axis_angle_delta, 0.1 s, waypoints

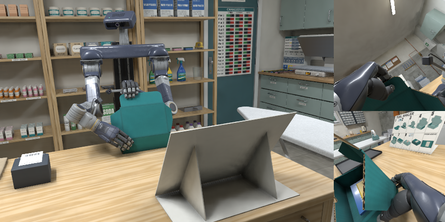R 601 -118 920, -41 56 -72, 83 55 -5, 90, tips 15 -6 125, 21 100 125, 4 99 125, -13 100 122, -28 99 105. L 554 -77 1105, 88 -8 -46, -46 4 -89, 0, tips 16 -40 123, 21 -54 124, 5 -52 124, -12 -52 122, -28 -55 109. Base. Camera 1783 -247 1347, -93 27 -25, 29 96 -3

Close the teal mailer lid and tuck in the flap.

right position: 0.0 0.0 0.0; gripper: 8.3; thumb: 0.0 0.6 0.1; index: 0.0 -0.4 0.1; middle: 0.0 -0.3 0.0; ring: 0.0 -0.6 0.0; little: 0.0 -0.5 0.2
left position: 0.2 0.0 -1.8; rotation: -0.16 -0.98 0.13 3.9; thumb: 0.2 -2.5 -1.2; index: -0.1 1.3 -0.6; middle: 0.0 0.6 -0.3; ring: 0.0 0.5 -0.2; little: 0.0 0.2 -0.1
base: 0.0 0.0 0.0
